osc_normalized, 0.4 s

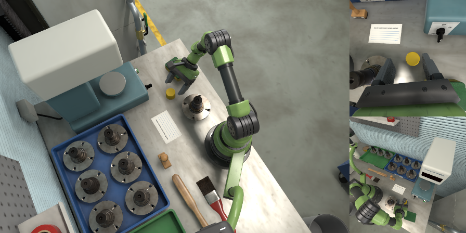R 258 -172 75, 34 61 -71, 87 -50 -2, 64. Camera 130 308 1032, 9 -34 -93, -96 -27 0

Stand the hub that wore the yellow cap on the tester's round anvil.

[-0.285, -0.032, 0.118, 0.231, -0.073, 0.387, -0.36]
